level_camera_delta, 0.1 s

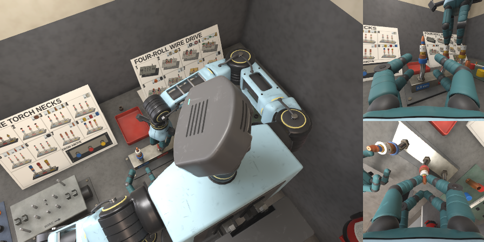R -89 903 440, 0 100 0, 43 0 90, 3, tips 18 -8 130, 19 12 131, -19 6 130, -19 -4 131. L -173 959 336, -11 -22 97, 99 0 11, 42, tips 19 29 131, 19 -30 132, -19 -29 131, -19 29 131. Base. Camera 1079, -2 86 50, 100 2 0

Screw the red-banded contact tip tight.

R496499494500541500497t500514493i500479490m500481489r500520489 L500500500500500500499t500500500i500500500m500500500r500500500 B500500500
